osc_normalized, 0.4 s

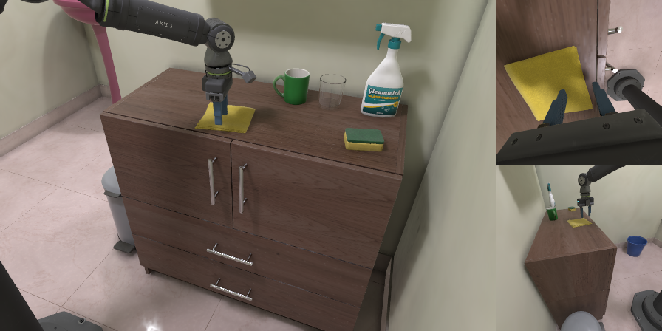R 555 -478 556, 1 0 -100, -98 -18 -1, 50. Camera -261 -879 1042, 75 29 -59, 36 -93 0

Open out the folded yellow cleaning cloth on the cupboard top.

[0.009, 0.002, -0.128, 0.000, 0.000, 0.000, 0.10]
